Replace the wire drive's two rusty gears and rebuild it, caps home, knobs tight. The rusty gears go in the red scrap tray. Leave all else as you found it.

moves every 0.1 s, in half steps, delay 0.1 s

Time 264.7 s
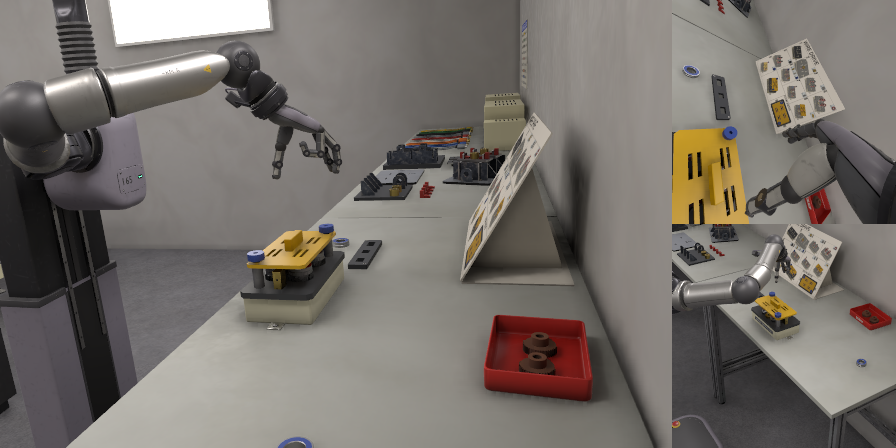C514 R484531482499600501594501534081t513490603i520588605m505590606r492534555e395500443

hold
hold
hold
hold
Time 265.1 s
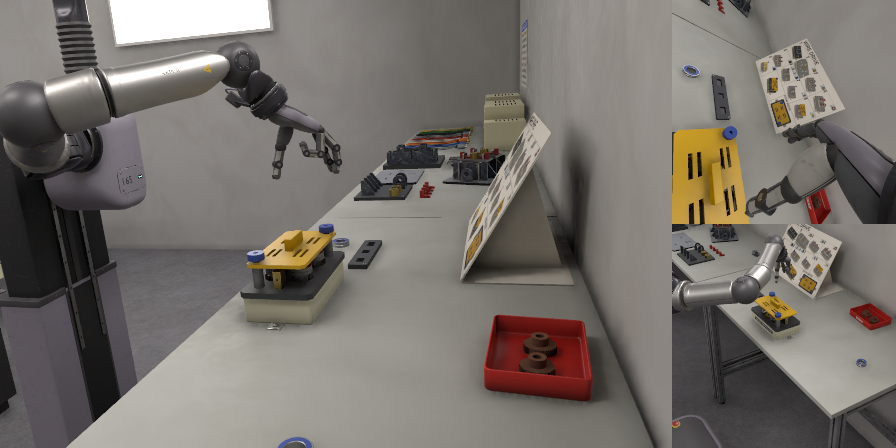C514 R484531482499600501594501534081t513490603i520588605m505590606r492534555e395500443

hold
hold
hold
hold
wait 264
done
